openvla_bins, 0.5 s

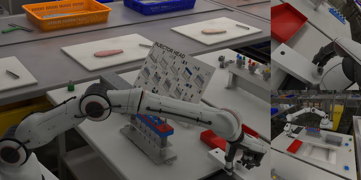R 376 289 1436, -4 89 46, 84 -23 50, 50, tips 22 30 176, 34 101 178, 9 101 178, -14 60 79, -31 60 72. Base. Camera 1811, 4 -89 -46

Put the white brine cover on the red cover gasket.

127 122 125 128 128 128 66 128 128 128 128 128 128 128 128 128 128 128 128 128 128 128 128 128 128
